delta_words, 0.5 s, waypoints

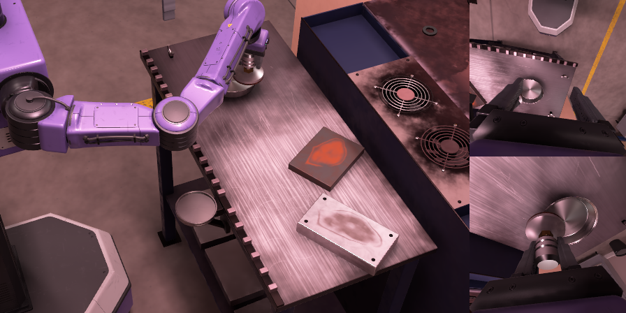R 73 1242 1449, 11 94 32, -95 0 31, 38. L -148 1095 1482, 0 100 0, -40 0 92, 94. Camera 1358, 2 74 67, 100 -3 0

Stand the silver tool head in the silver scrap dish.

R left 40 down 23 away 46 ccw 3 close 10 L right 0
